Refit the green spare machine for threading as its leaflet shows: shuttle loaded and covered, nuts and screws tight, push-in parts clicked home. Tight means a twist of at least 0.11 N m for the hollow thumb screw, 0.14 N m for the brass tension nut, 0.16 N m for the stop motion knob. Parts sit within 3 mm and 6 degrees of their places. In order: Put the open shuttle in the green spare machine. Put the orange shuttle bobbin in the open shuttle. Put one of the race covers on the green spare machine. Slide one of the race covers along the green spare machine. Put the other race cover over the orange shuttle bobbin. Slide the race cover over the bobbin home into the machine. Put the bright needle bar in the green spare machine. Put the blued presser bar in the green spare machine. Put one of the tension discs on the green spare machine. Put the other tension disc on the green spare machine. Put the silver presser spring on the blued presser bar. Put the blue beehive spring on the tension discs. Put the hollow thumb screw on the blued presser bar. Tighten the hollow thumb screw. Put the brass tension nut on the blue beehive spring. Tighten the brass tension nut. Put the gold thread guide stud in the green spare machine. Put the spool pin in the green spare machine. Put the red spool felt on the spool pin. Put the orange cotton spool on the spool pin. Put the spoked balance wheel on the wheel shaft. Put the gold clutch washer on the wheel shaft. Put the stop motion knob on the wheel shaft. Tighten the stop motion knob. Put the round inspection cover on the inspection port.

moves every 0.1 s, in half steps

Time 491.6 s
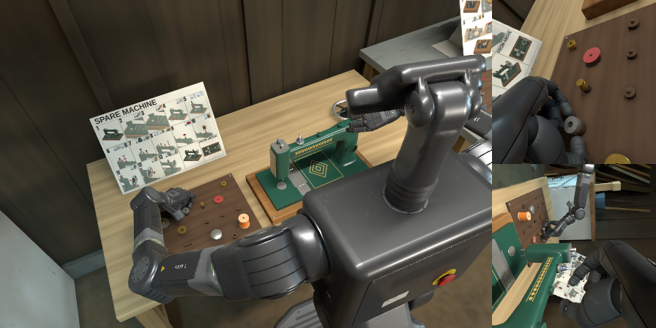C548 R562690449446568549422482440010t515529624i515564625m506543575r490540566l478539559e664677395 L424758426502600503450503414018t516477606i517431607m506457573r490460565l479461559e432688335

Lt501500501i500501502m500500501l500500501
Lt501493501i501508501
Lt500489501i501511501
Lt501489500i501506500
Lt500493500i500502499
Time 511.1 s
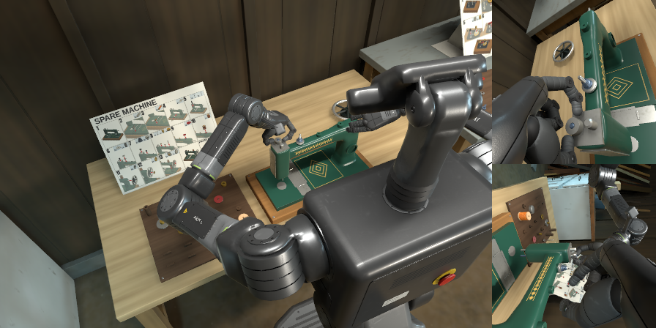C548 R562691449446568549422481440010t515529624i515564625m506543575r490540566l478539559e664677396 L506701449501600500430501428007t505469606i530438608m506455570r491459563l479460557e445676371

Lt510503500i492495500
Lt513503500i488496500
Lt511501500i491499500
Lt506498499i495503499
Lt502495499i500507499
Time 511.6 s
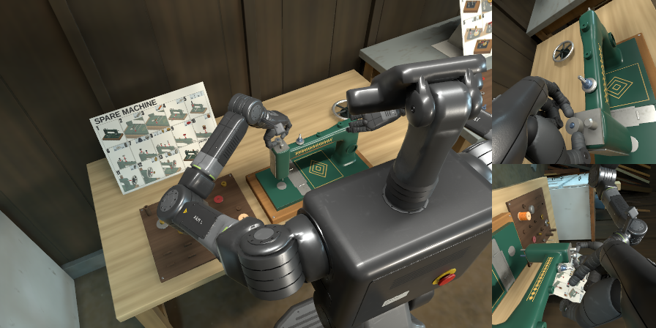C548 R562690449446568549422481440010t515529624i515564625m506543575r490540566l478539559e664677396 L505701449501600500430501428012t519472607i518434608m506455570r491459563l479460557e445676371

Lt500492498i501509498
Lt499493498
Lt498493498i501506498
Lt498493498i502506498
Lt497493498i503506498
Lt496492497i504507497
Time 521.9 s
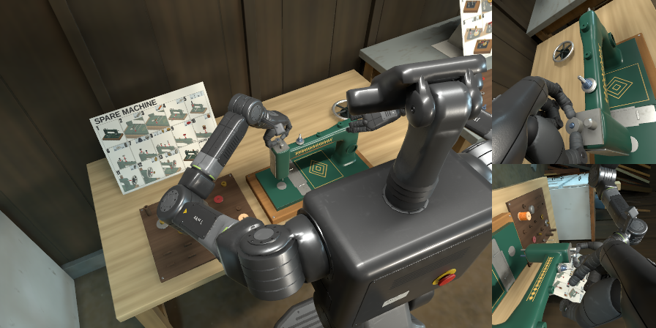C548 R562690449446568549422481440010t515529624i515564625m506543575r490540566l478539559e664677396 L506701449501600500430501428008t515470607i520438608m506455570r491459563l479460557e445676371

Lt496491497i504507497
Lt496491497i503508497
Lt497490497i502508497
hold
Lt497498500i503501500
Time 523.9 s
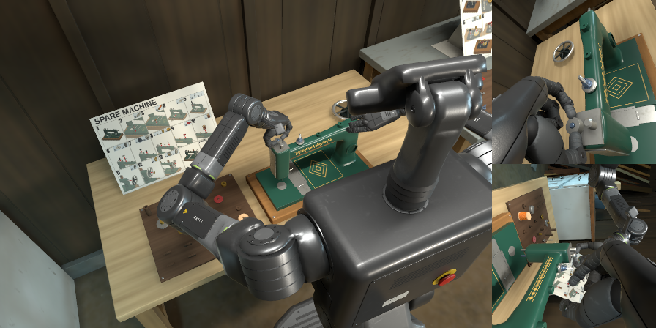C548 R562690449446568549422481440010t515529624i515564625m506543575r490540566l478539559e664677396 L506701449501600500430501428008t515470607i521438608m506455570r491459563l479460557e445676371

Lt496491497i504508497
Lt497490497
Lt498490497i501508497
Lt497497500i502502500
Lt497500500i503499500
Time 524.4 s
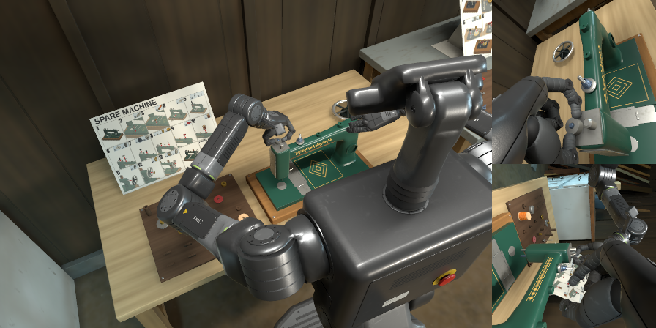C548 R562690449446568549422481440010t515529624i515564625m506543575r490540566l478539559e664677396 L506701449501600500430501428004t507468607i528442608m506455570r491459563l479460557e445676371

Lt496502499i503496500
Lt499502499i501495500
Lt505503499i496494500
Lt511503500i491495500
Lt513503500i488496500
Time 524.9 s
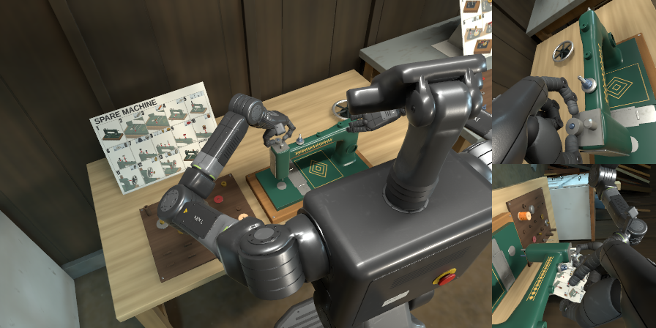C548 R562691449446568549422481440010t515529624i515564625m506543575r490540566l478539559e664677396 L506701449501600500430501428011t510471606i525435608m506455570r491459563l479460557e445676371

Lt510501500i492500500
Lt505497499i496504499
Lt501493499i500508499
Lt500492498i501509498
Lt498493498
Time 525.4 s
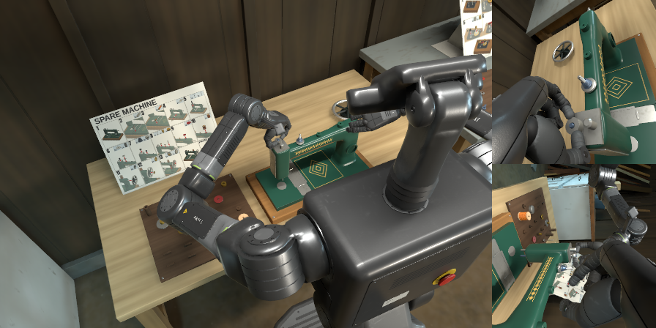C548 R562690449446568549422481440010t515529624i515564625m506543575r490540566l478539559e664677396 L506701449501600500430501428009t519470606i518438608m506455570r491459563l479460557e445676371

Lt498493498i501506498
Lt497493498i502506498
Lt496493498i503506497
Lt496492497i505507497
Lt496491497
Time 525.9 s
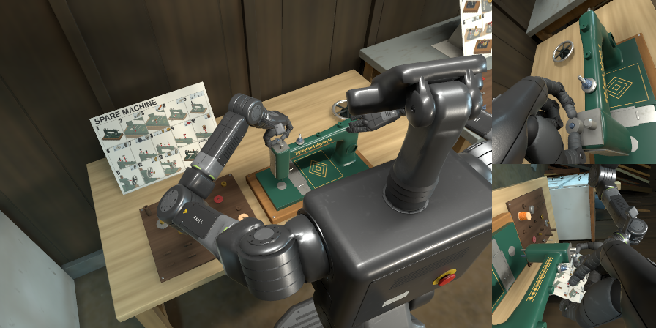C548 R562690449446568549422481440010t515529624i515564625m506543575r490540566l478539559e664677396 L506701449501600500430501428007t513469607i523439608m506455570r491459563l479460557e445676371

Lt496491497i503508497
Lt497490497i501508497
hold
Lt497498500i503500500
Lt497501500i504497500
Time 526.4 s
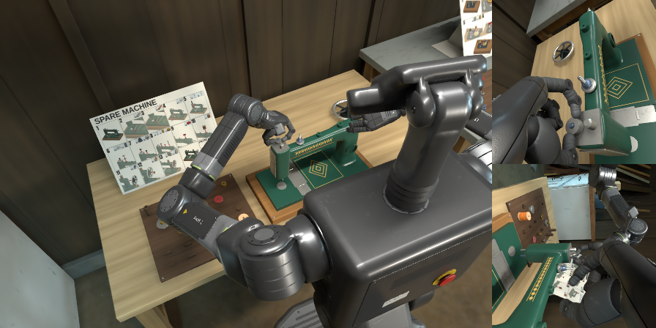C548 R562690449446568549422481440010t515529624i515564625m506543575r490540566l478539559e664677396 L506701449501600500430501428004t506467607i528441608m506455570r491459563l479460557e445676371

Li503496500
Lt502503499i499495500
Lt508504500i492495500
Lt513504500i489495500
Lt512502500i490498500
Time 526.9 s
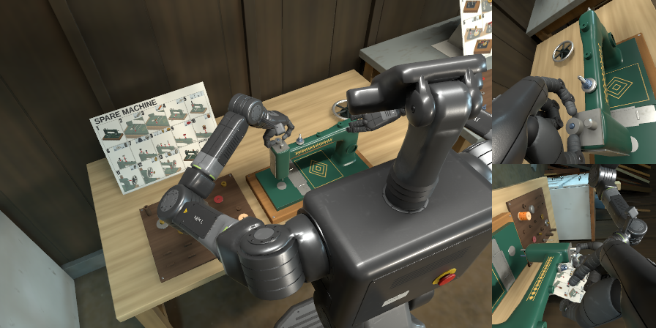C548 R562690449446568549422481440010t515529624i515564625m506543575r490540566l478539559e664677396 L506701449501600500430501428013t515472607i521433608m506455570r491459563l479460557e445676371

Lt507499499i495502499
Lt503495499i499507499
Lt500492498i501509498
Lt499492498i501508498
Lt498493498
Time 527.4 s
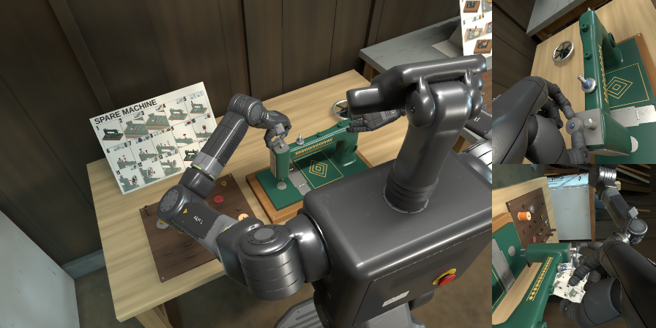C548 R562690449446568549422481440010t515529624i515564625m506543575r490540566l478539559e664677396 L506701449501600500430501428009t519471607i518438608m506455570r491459563l479460557e445676371

Lt497493498
L498500498t496493498i503506498
Lt496492497i504507497
Lt496491497i505507497
Lt496491497i503508497
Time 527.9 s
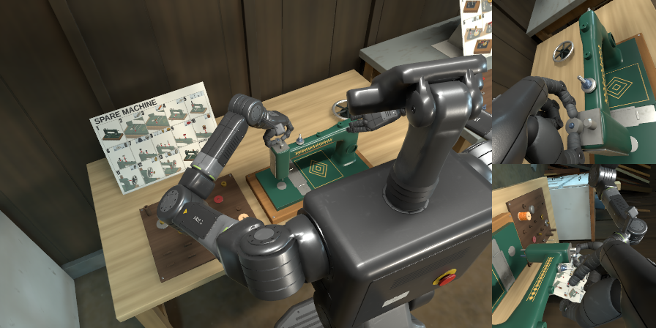C548 R562690449446568549422481440010t515529624i515564625m506543575r490540566l478539559e664677396 L506701449501600500430501428007t512469607i524439608m506455570r491459563l479460557e445676371

Lt497491498i502508498
Lt498490498
Lt497497500i503501500
Lt496500499i503498500
Lt497502499i504496500
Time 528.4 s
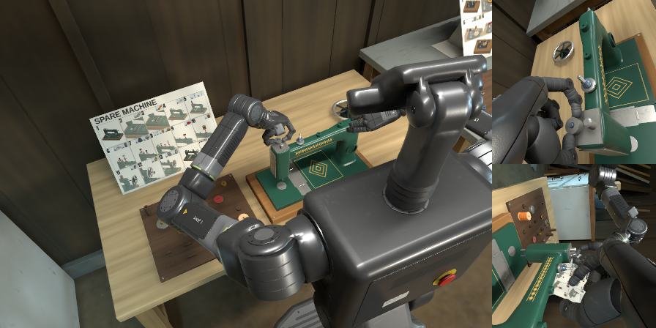C548 R562690449446568549422481440010t515529624i515564625m506543575r490540566l478539559e664677396 L505701449501600500430501428004t506467607i529440608m506455570r491459563l479460557e445676371

Lt500503499i501495500
Lt506504500i495495500
Lt511504500i489495500
Lt513503500i489497500
Lt509500499i493500499
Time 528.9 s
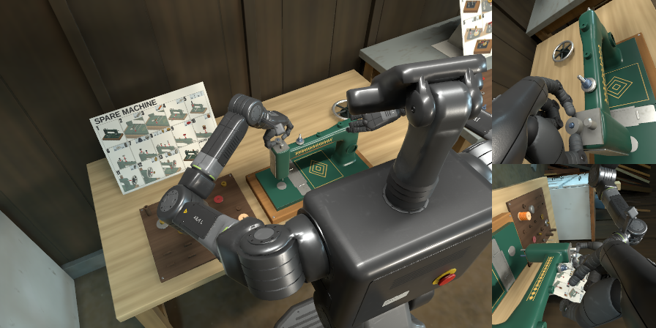C548 R562690449446568549422481440010t515529624i515564625m506543575r490540566l478539559e664677396 L506701449501600500430501428013t517473607i519433608m506455570r491459563l479460557e445676371

Lt504496499i497505499
Lt501493498i500509498
Lt500492498i501509498
Lt498493499
hold
Lt497493498i503506497
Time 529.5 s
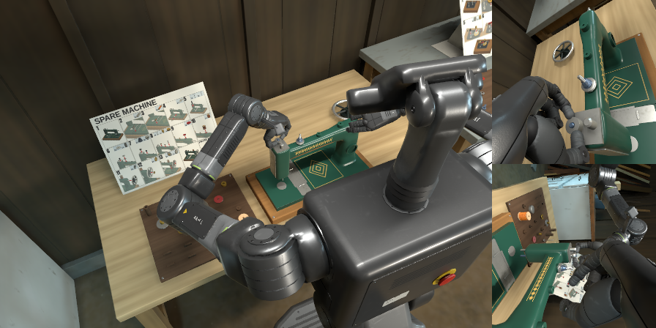C548 R562690449446568549422481440010t515529624i515564625m506543575r490540566l478539559e664677396 L505701449501600500430501428008t518470607i518438608m506455570r491459563l479460557e445676371

Lt496493497i504507497
Lt495492497i504507497
Li504508497
Lt497491497i503508497
Lt498491498
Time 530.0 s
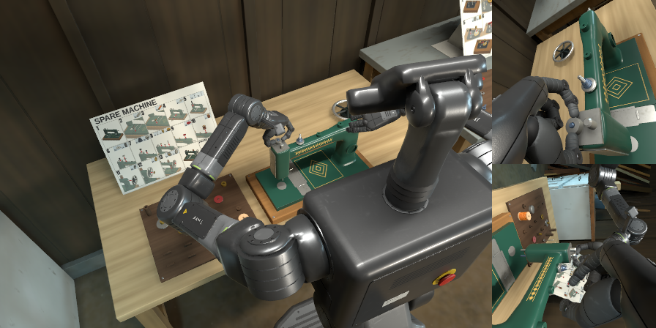C548 R562690449446568549422481440010t515529624i515564625m506543575r490540566l478539559e664677396 L505701449501600500430501428006t510468607i526440608m506455570r491459563l479460557e445676371

Lt499491498i499507498
Lt497499500i503499500
Lt496502500i503497500
Lt498503500i502496500
Lt503503499i497495500
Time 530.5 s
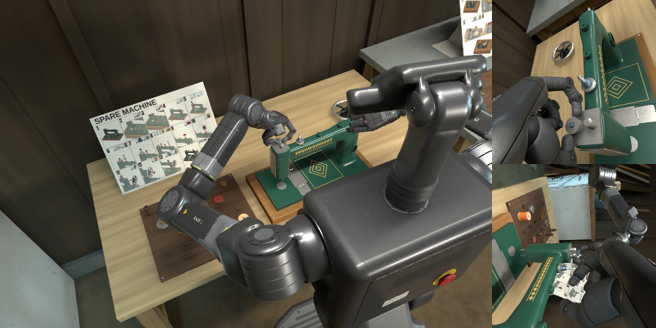C548 R562690449446568549422481440010t515529624i515564625m506543575r490540566l478539559e664677396 L506701449501600500430501428006t505469607i530439608m506455570r491459563l479460557e445676371

Lt510504500i492495500
Lt513503500i488496500
Lt511501500
Lt506498499i496503499
Lt502495499i500507499
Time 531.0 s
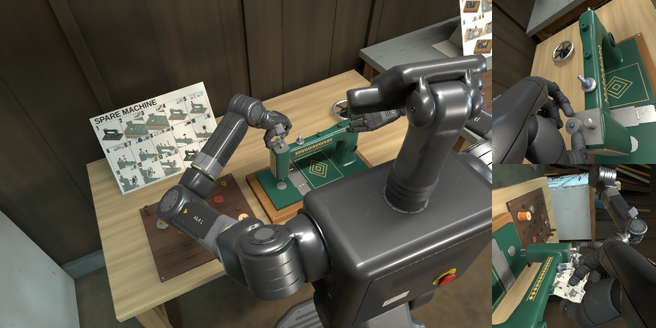C548 R562690449446568549422481440010t515529624i515564625m506543575r490540566l478539559e664677396 L506701449501600500430501428012t518472607i518434608m506455570r491459563l479460557e445676371

Lt500492498i501509498
Lt498493498i501507498
hold
Lt497493498i502506498
Lt496493498i503507498
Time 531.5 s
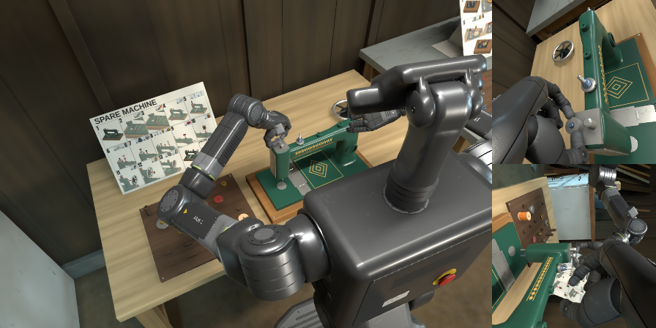C548 R562690449446568549422481440010t515529624i515564625m506543575r490540566l478539559e664677396 L506701449501600500430501428008t518470607i518438608m506455570r491459563l479460557e445676371

Lt496492498i504507498
Lt496492497i504507497
Lt496491497i503508497
Lt497491497i502508497
Lt499490497i501508497
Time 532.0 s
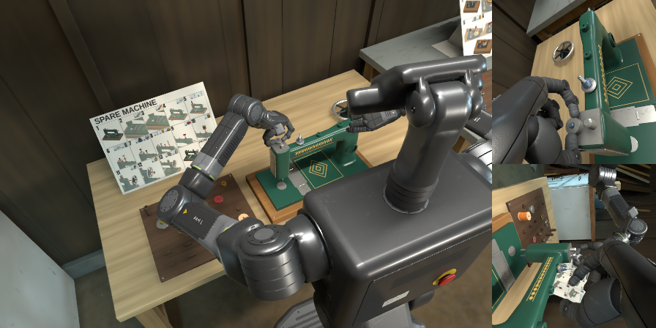C548 R562690449446568549422481440010t515529624i515564625m506543575r490540566l478539559e664677396 L506701449501600500430501428005t509468607i526440608m506455570r491459563l479460557e445676371

Lt497498500i503501500
Lt496501500i503497500
Li503496500
Lt501503499i499495500
Lt508504500i494495500
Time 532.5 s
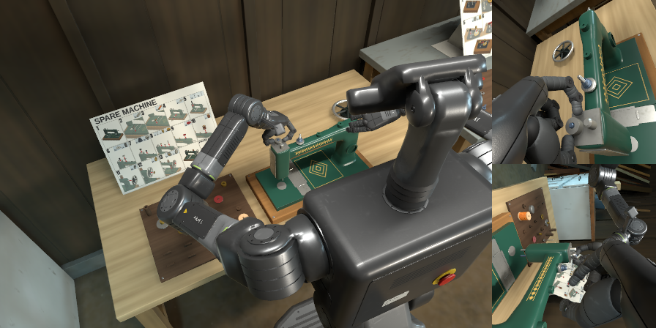C548 R562691449446568549422481440010t515529624i515564625m506543575r490540566l478539559e664677396 L506701449501600500430501428007t505469607i530438608m506455570r491459563l479460557e445676371

Lt513504500i489495500
Lt512503500i489497500
Lt508499499i494501499
Lt503496499i498506499
Lt501492498i501509498
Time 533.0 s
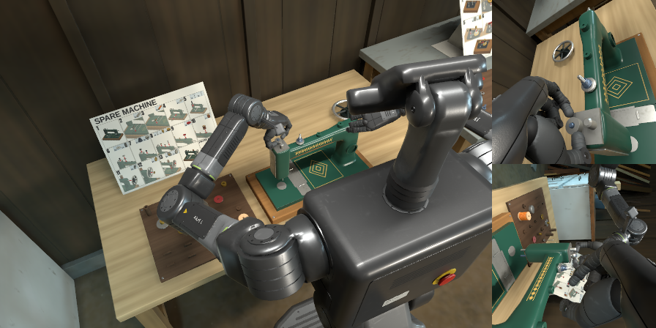C548 R562690449446568549422481440010t515529624i515564625m506543575r490540566l478539559e664677396 L506701449501600500430501428011t519471606i518435607m506455570r491459563l479460557e445676371

Lt498492498i501508498
hold
Lt497493498
Lt497493498i503507498
Lt496493498i504507498
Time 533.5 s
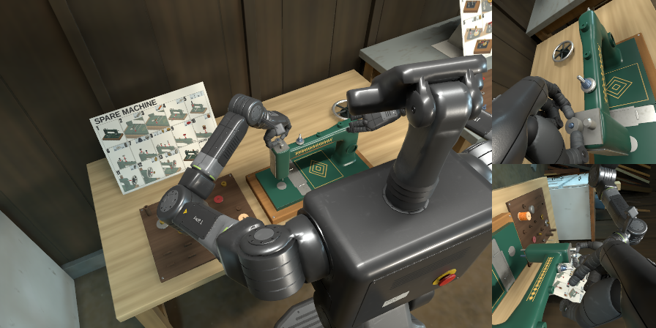C548 R562690449446568549422481440010t515529624i515564625m506543575r490540566l478539559e664677396 L506701449501600500430501428008t517470607i518438608m506455570r491459563l479460557e445676371

Lt496492497i505507497
Lt496491497i504508497
Lt497491497
Lt498491497i501508497
Lt497497500i502502500
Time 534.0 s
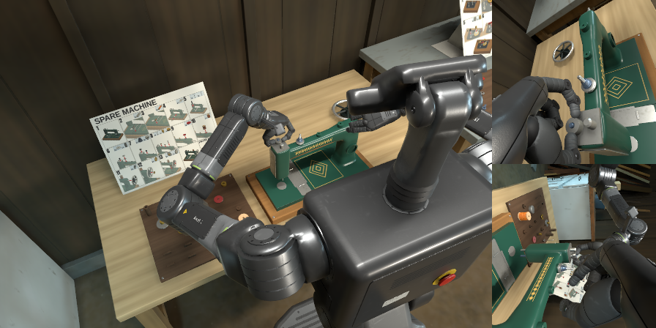C548 R562690449446568549422481440010t515529624i515564625m506543575r490540566l478539559e664677396 L506701449501600500430501428004t509468607i527441608m506455570r491459563l479460557e445676371

Lt496500500i503499500
Lt496502499i503496500
Lt499502499i501495500
Lt505503500i496494500
Lt511504500i490495500
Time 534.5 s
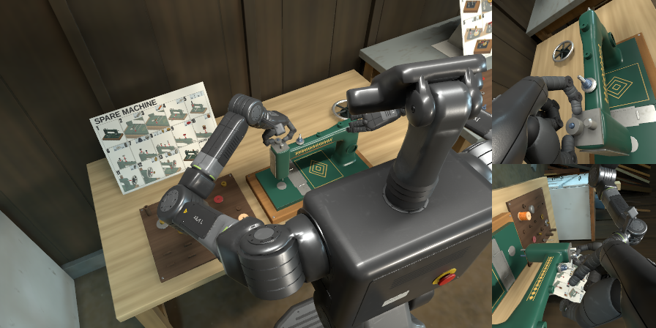C548 R562691449446568549422481440010t515529624i515564625m506543575r490540566l478539559e664677396 L506701449501600500430501428008t506469606i529437608m506455570r491459563l479460557e445676371

Lt513503500i488496500
Li492500500
Lt505497499i497504499
Lt501494499i500508499
Lt500492498i501509498
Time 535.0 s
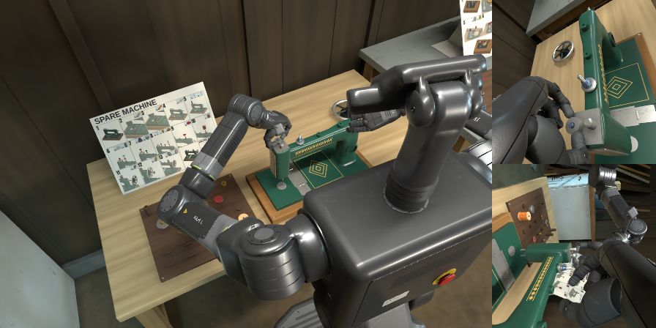C548 R562690449446568549422481440010t515529624i515564625m506543575r490540566l478539559e664677396 L505701449501600500430500428010t519471606i518437607m506455570r491459563l479460557e445676371

Lt499493498
Lt498493498
Lt497493498i502506497
Lt496493498i503507497
Lt496492497i504507497
Lt496492497i504508497
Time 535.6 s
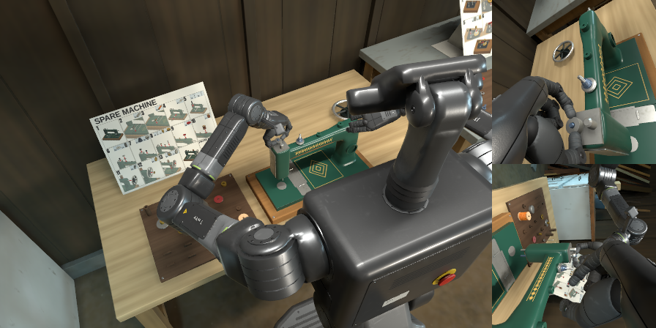C548 R562690449446568549422481440010t515529624i515564625m506543575r490540566l478539559e664677396 L505701449501600500430501428008t514470607i521438608m506455570r491459563l479460557e445676371

Lt497491497i504508497
Lt497491498i502508497
Lt499491498i500508497
Lt497499500i503500500
Lt496502500i503497500
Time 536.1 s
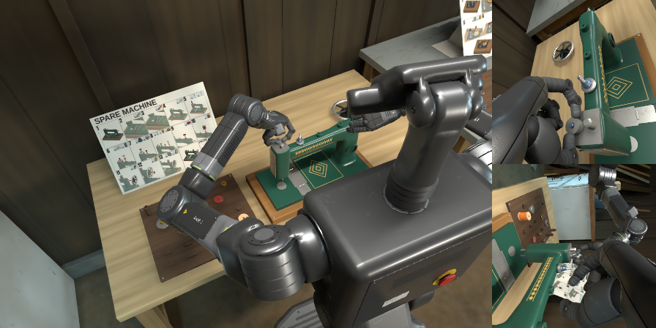C548 R562690449446568549422481440010t515529624i515564625m506543575r490540566l478539559e664677396 L506701449501600500430501428003t507467607i528442608m506455570r491459563l479460557e445676371

Lt497502500i503496500
Lt502503500i498495500
Lt509503500i493495500
Lt513504500i488495500
Lt511502499i490498500
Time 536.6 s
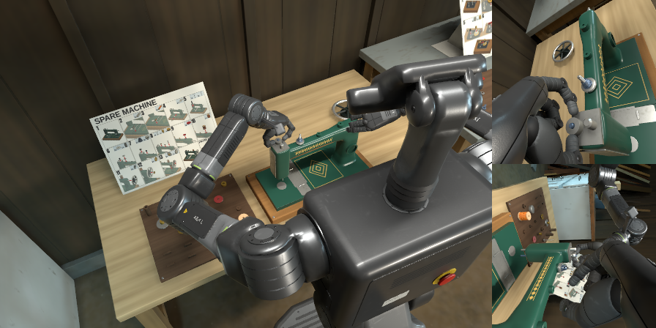C548 R562691449446568549422481440010t515529624i515564625m506543575r490540566l478539559e664677396 L506701449501600500430501428012t513472607i523434608m506455570r491459563l479460557e445676371

Lt507499499i495502499
Lt502495499i499507499
Lt501492498i501509498
Lt499493498i501508498
hold
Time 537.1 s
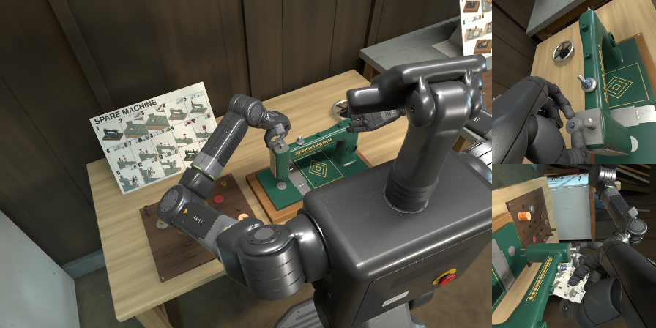C548 R562690449446568549422481440010t515529624i515564625m506543575r490540566l478539559e664677396 L505701449501600500430501428008t519470606i518438608m506455570r491459563l479460557e445676371

Lt498493498
Lt497493498i502506498
Lt497493498i503506498
Lt497493497
Lt497493497i503507497
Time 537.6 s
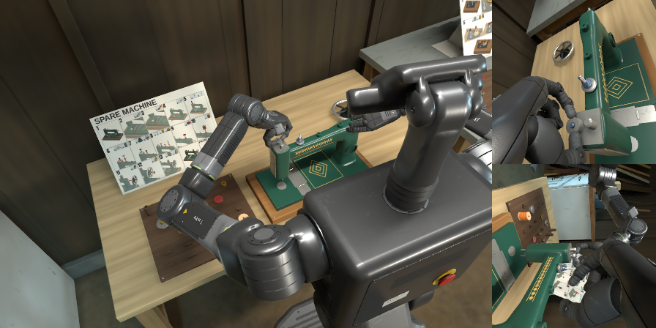C548 R562690449446568549422481440010t515529624i515564625m506543575r490540566l478539559e664677396 L505701449501600500430501428008t515470607i520438608m506455570r491459563l479460557e445676371

hold
Lt498492498i502507497
Lt498499500i502501500
Lt498501500i503498500
Lt498502499i502496499
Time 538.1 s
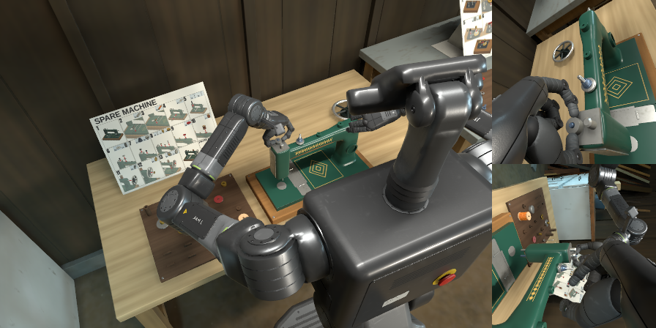C548 R562690449446568549422481440010t515529624i515564625m506543575r490540566l478539559e664677396 L505701449501600500430501428008t511470607i525438608m506455570r491459563l479460557e445676371

L500500500t500502499i500496499
Lt504502500i496496500
Lt508502500i493497500
Lt509501500i493498500
Lt506499500i496501500
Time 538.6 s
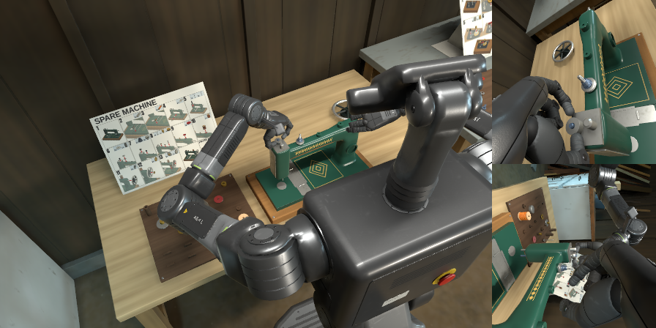C548 R562690449446568549422481440010t515529624i515564625m506543575r490540566l478539559e664677396 L506701449501600500430501428013t517473607i519433608m506455570r491459563l479460557e445676371

Lt503496499i499505499
Lt500493498i500509498
Lt500492498i501509498
Lt499493498
Lt498493498
hold
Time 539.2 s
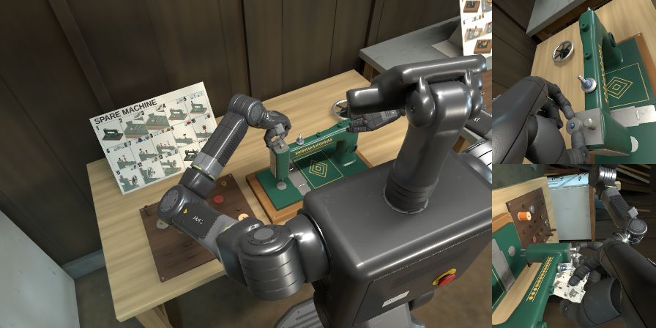C548 R562690449446568549422481440010t515529624i515564625m506543575r490540566l478539559e664677396 L506701449501600500430501428008t519470607i518438608m506455570r491459563l479460557e445676371

hold
hold
Lt499493497i502506498
Lt498493497
hold
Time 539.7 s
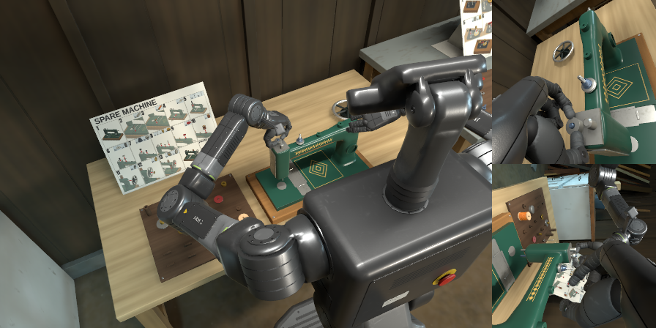C548 R562690449446568549422481440010t515529624i515564625m506543575r490540566l478539559e664677396 L506701449501600500430501428008t517470607i519438608m506455570r491459563l479460557e445676371

hold
Lt499500499i500498500
Lt500502499i501495500
Li500495500
Lt501502500i499497500
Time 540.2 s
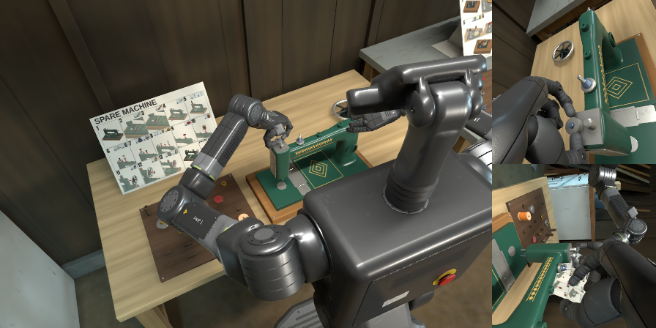C548 R562690449446568549422481440010t515529624i515564625m506543575r490540566l478539559e664677396 L506701449501600500430501428012t516472606i520434608m506455570r491459563l479460557e445676371

Lt502501500i497499500
Lt503500500
hold
Lt501497499i500503499
Lt500494499i501507499
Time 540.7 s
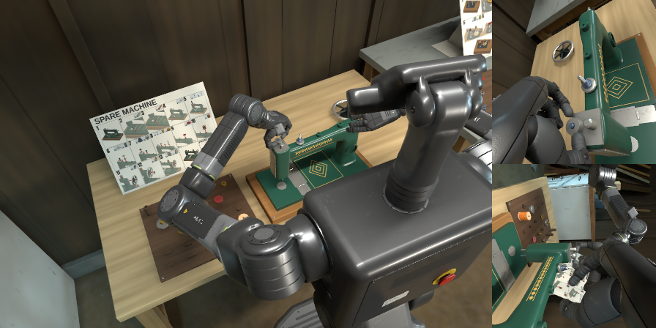C548 R562690449446568549422481440010t515529624i515564625m506543575r490540566l478539559e664677396 L506701449501600500430501428013t519473606i517433608m506455570r491459563l479460557e445676371

Lt500491498i501509498
Lt499492498i501508498
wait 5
Lt499494498
hold
hold
Lt501494498i501505498
Lt501498498i501500499
Lt501502499i501496500
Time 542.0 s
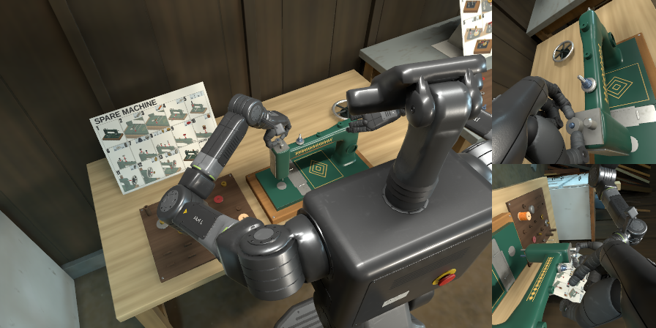C548 R562690449446568549422481440010t515529624i515564625m506543575r490540566l478539559e664677396 L505701449501600500430501428008t518470607i518438608m506455570r491459563l479460557e445676371

Li500495500
Lt500502500
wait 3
Lt500501500m500500501
Lt499502500i499499500m500501504r500500502l500500502
hold
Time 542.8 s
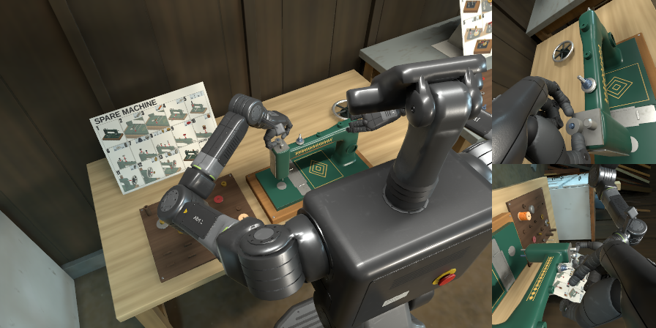C548 R562690449446568549422481440010t515529624i515564625m506543575r490540566l478539559e664677396 L506701449501600500430501428014t518473607i518433608m506456571r491459563l479460557e445676371

Lt500496500i500504500r500500503l500501503
Lt500495500i501505500
Li501505500
Lt499502500i500505500
Li500505500
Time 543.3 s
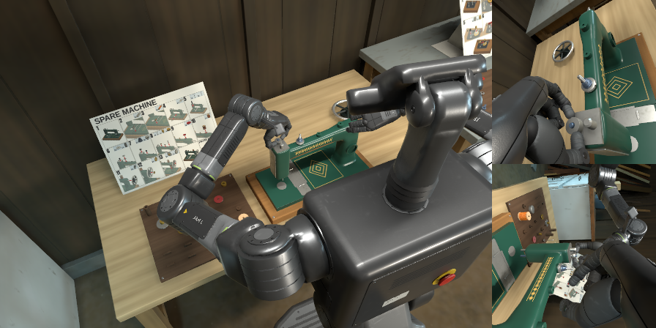C548 R562690449446568549422481440010t515529624i515564625m506543575r490540566l478539559e664677396 L506701449501600500430501428009t517471607i518437608m506456574r491459566l479461560e445676371

Lt500500499i500502499r500500499l500500499
Lt501496498i501503497m500500498r499500497l500500498
Lt501495498i501503497m500500497l501500497
Lt500495498i501505498m500500497r500500497
Lm500500497r500500497l501499497
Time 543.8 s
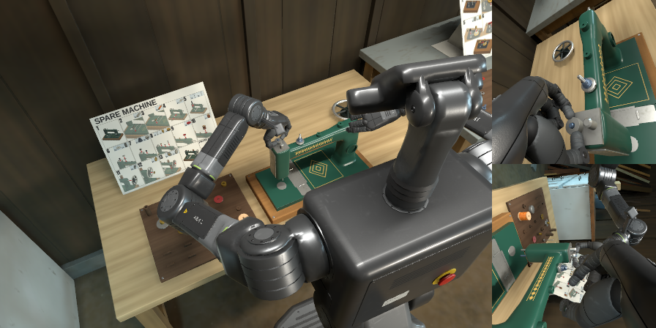C548 R562691449446568549422481440010t515529624i515564625m506543575r490540566l478539559e664677396 L506701449501600500430501428008t518471606i518438607m506456572r490459564l479461558e445676371

Lm500500497
Li501505498m500500497r500500497l500500498
Lm500500497r500500497l500500498
hold
Lm500500497r500499497l500499498
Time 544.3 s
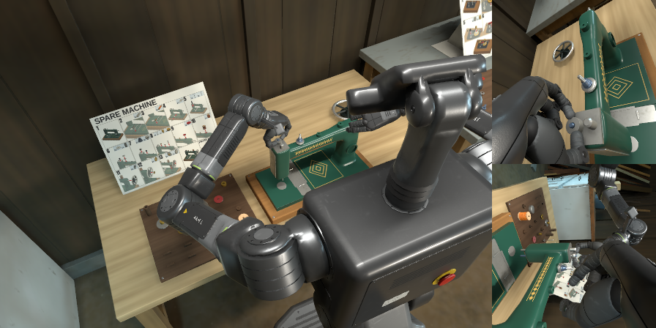C548 R562690449446568549422481440010t515529624i515564625m506543575r490540566l478539559e664677396 L505701449501600500430501428008t518470607i518438608m506456567r490459559l479460554e445676371

hold
Lm500500497l500499498
hold
Lm500499498r500499499l500499499
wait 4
Lt500496498i500504498m500500501r500500501
Lt500500499i500497500m500500502l500500501
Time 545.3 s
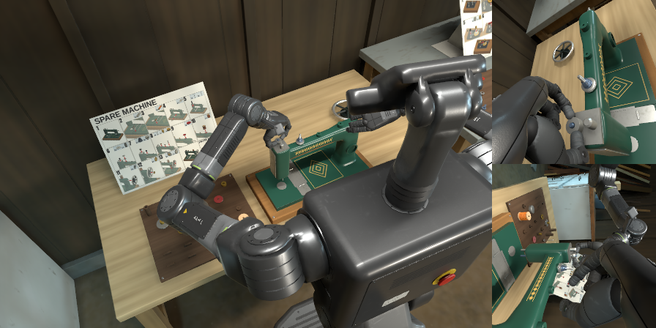C548 R562690449446568549422481440010t515529624i515564625m506543575r490540566l478539559e664677396 L505701449501600500430501428008t518470607i518438608m506455563r490458557l478458551e445676371

Lt500503500i500495500m500500503r500501502l500501502
Lt501503500r500501503l500501502
Li499498500m500500502l501501502
Lt502500500m500500502r500500502l501500502
Li499500500
Lt501498500i500502500m500500502r500500501
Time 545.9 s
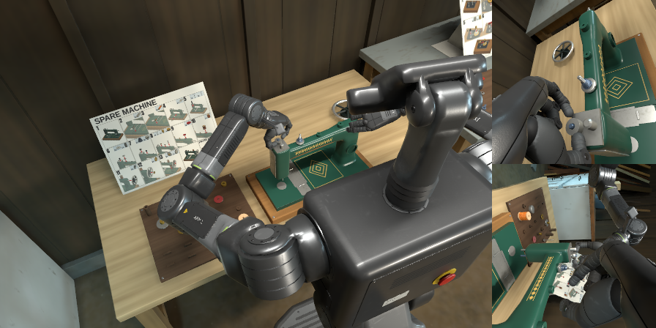C548 R562691449446568549422481440010t515529624i515564625m506543575r490540566l478539559e664677396 L506701449501600500430501428013t519473607i517434608m506455567r490459560l479459554e445676371

Lt500495499i501506499r500500501l500500501
Lt500492498i501509498r500500501
Lt498492498i501508498r500500501
hold
Lt498493498i502506498m500500501
Lt498493498i503506498r500500501l500500501
